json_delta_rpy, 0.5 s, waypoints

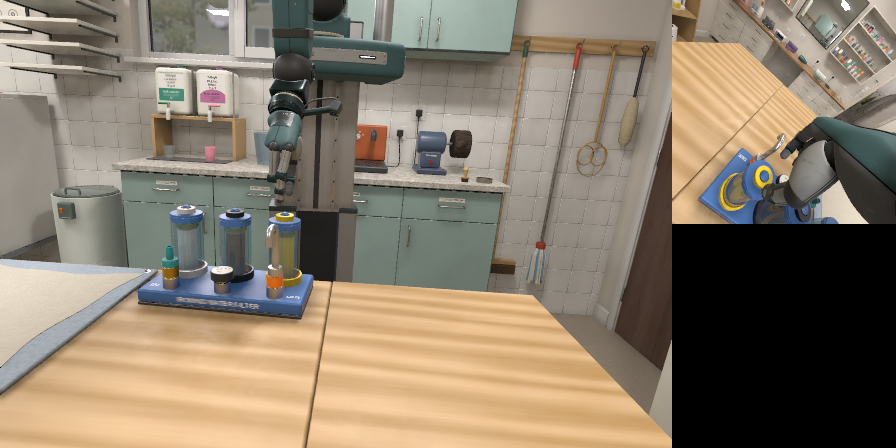R 449 -66 193, 0 0 -100, 98 -20 0, 27, tips 15 18 124, 15 76 125, 6 43 74. Base. Camera 1137 -35 325, -96 9 -26, 8 100 5

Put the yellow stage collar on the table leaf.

{"arm": {"position": {"x": -0.7, "y": 0.4, "z": -35.1}, "rotation": {"roll": 0.0, "pitch": -0.1, "yaw": 0.0}, "thumb": {"thumb_x": 0.2, "thumb_y": -0.3, "thumb_z": 0.0}, "index": {"index_x": -0.1, "index_y": 0.1, "index_z": 0.0}, "middle": {"middle_x": -0.1, "middle_y": 0.1, "middle_z": -0.5}}, "base": {"forward": 0.1, "left": 0.0, "turn_left": 0.0}}
